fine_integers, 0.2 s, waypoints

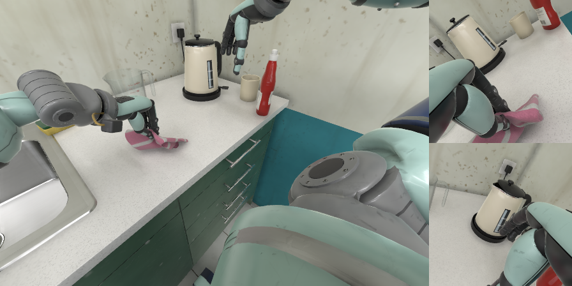R 379 -435 235, 24 4 -97, 80 -57 18, 87, tips 15 -4 124, 21 98 126, 4 98 125, -13 98 122. L 466 -232 78, 9 -26 -96, -34 90 -28, 0, tips 13 -37 124, 22 -48 125, 3 -49 125, -12 -47 122. Camera 104 -64 348, 50 -58 -64, -75 -67 1
37879,-43547,23532,26862,14183,3599,8688,1502,-426,12435,2073,9772,12552,402,9752,12518,-1295,9803,12170,46565,-23176,7832,-5562,30188,-4296,0,1303,-3688,12437,2161,-4801,12494,331,-4893,12546,-1250,-4746,12200

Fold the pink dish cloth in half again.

37878,-43536,23544,26859,14175,3591,8693,1502,-482,12463,2123,9808,12564,416,9836,12479,-1292,9819,12168,45654,-20738,5999,-5558,30136,-4601,0,2032,-7768,10236,1757,-2423,11196,477,-3678,11888,-1250,-4740,12200
